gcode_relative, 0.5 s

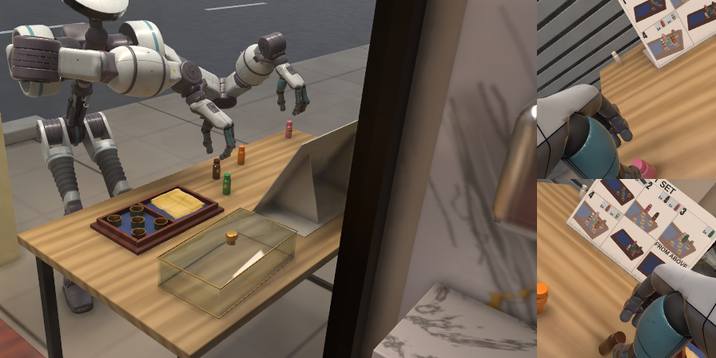R 637 209 97, 0 0 -100, 90 43 0, 35, tips 21 30 153, 30 84 154, 6 87 154. L 449 640 122, 0 0 -100, -94 -34 0, 38, tips 21 -29 153, 30 -87 154, 6 -88 154. Camera 2057 -652 803, -72 54 -43, 57 82 7

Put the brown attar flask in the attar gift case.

T1 G91 G1 X1.0 Y1.2 Z-21.6 A0.0 B0.0 C0.0 S36.4
T1 M100 (thumb) -0.2 -7.0 2.2
T1 M100 (index) 0.0 5.4 1.3
T2 G91 G1 X-0.1 Y-0.4 Z-42.2 A0.0 B0.0 C0.0 S36.5
T2 M100 (thumb) -0.4 -0.6 0.2
T2 M100 (index) 0.0 1.2 0.2
T2 M100 (middle) 0.0 1.5 -0.7
